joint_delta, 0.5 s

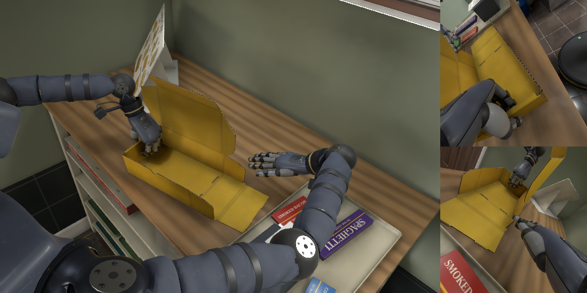R joints 70 42 -58 44 114 -87 -85, 627 -320 911, 3 19 -98, 13 97 19, 29, tips 56 104 75, 26 141 100, 4 153 102, -18 145 97, -39 120 89. L joints 90 31 -94 81 109 -70 -52, 556 103 919, 5 23 -97, 13 96 24, 4, tips 15 -32 123, 19 -50 122, 4 -51 122, -12 -51 120, -28 -54 109. Torso joints 657. Base. Camera -72 -450 1653, 69 31 -66, 44 -90 3

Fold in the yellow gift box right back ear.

R463494498556509553526499t499501500i500502497m500500500r500499500l500502496 L489495495488499503491496t504467485i501513494m500504498r500501500l500500500 T498 B500500500
